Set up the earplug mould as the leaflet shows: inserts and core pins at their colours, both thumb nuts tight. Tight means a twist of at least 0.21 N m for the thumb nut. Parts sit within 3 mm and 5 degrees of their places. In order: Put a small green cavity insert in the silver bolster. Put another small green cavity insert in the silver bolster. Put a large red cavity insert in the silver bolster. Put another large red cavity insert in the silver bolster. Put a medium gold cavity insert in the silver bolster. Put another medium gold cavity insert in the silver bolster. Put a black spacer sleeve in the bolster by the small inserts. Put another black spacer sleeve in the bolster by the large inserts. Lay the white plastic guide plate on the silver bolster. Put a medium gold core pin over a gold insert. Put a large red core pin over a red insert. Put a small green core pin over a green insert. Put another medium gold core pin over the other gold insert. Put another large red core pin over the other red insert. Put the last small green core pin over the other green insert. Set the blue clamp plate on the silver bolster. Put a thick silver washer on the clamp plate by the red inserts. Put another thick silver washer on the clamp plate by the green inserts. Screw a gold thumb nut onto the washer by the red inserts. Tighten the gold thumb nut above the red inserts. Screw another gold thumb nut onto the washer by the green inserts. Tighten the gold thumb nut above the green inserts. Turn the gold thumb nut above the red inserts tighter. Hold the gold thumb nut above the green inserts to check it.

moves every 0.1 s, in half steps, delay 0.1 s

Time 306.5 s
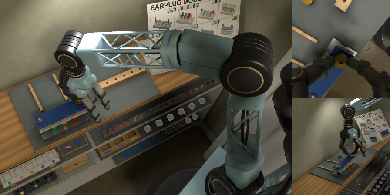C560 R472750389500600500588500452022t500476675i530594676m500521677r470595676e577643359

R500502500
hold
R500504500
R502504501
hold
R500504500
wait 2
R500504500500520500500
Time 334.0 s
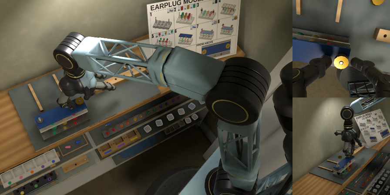C560 R471752389500600500567500574037t500469676i530624657m500529678r470624657e569642341

R500500500499416502500
R502500501499416502500
R502500501500416500500
R500500500500416500500
R500500500500416500500
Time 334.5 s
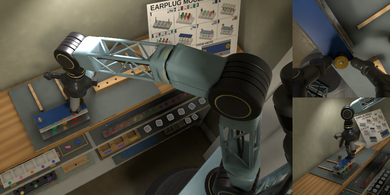C560 R471752389500600500494500600037t500469676i530625657m500529678r470625657e570642343

R500500500500416500500
R500498500500416500500
R500498500500416500500
R502500501500416500500
R502500501500416500500
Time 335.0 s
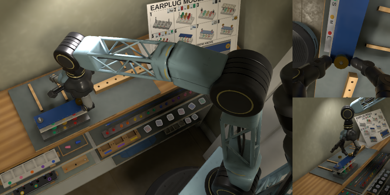C560 R472752388500600500424500565037t500469676i530625657m500529678r470625657e571642346

R500500500500416500500
R500500500500418500500
R500500500500418500500
R500500500500416500500
R500500500500416500500
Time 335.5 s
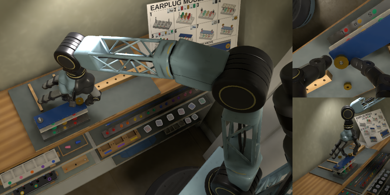C560 R472752388500600500400500492037t500469676i530625657m500529678r470625657e573642349

R500500500500416500500
R502500501500416500500
R502500501500416500500
R500500500500416500500
R500500500500416500500
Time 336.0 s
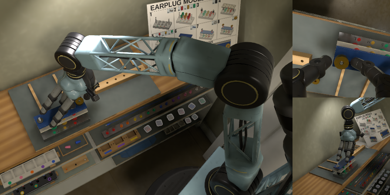C560 R473752389500600500436500423037t500469676i530625657m500529678r470625657e574642352

R500500500500416500500
R500500500500416500500
R500500500500418500500
R500498500500418500500
R500498500500416500500
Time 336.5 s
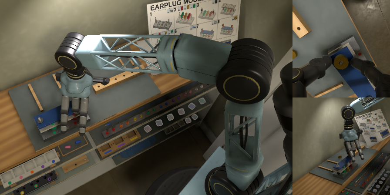C560 R472752389500600500510500400037t500469676i530625657m500529678r470625657e575643355

R500500500500416500500
R500500500500416500500
R500500500500424500500
R500500500500438500500
R500500500500462500500
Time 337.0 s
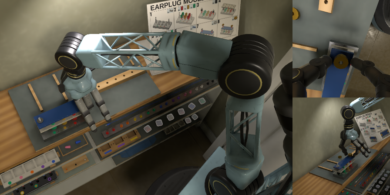C560 R472752389500600500575500434037t500469676i530625657m500529678r470625657e577643359

R500500500500484500500
hold
hold
hold
Rt500504500m500497500
Rt500505500m500496500
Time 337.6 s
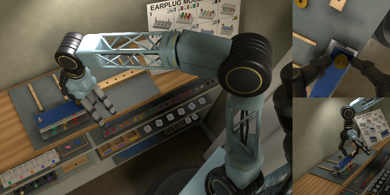C560 R472752389500600500583500444036t500469676i530625657m500529678r470625657e577643359

Rt500505500m500496500
Rt500505500m500496500
Rm500496500
Rt500501500m500499500
Rt500503499i500498502m500496499r500498502
Rt500507498i500493506m500490497r500493506
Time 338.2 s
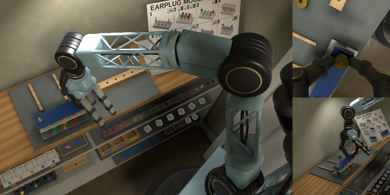C560 R472752389500600500583500444026t500474676i530625657m500524678r470625657e577643359

Rt500509496m500487495
Rt500509497i500493506m500488496r500492506
Rt500510497i500492506m500487496r500492506
Ri500492506r500492506
R500498500500514500500i500492506r500492505
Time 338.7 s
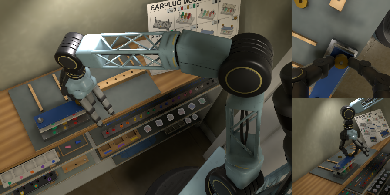C560 R472752389500600500583500444023t500476675i530615665m500522677r470614665e577643359

R500498500500534500500i500492505r500492505
R500498500500556500500r500492505
R502500501500574500500i500497502r500492505
R502500501500584500500i500496502r500492504
R500500500500586500500
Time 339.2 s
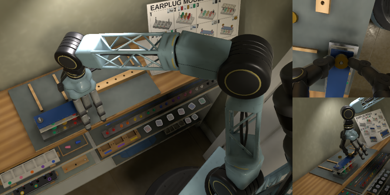C560 R472752389500600500548500412023t500476676i530606671m500522677r470602673e576643356

R501500498500586500500
R501500498500586500500i500497502r500496502
R500500500501586498500i500496502
R500500500501586498500
R501500498500586500500i500499500
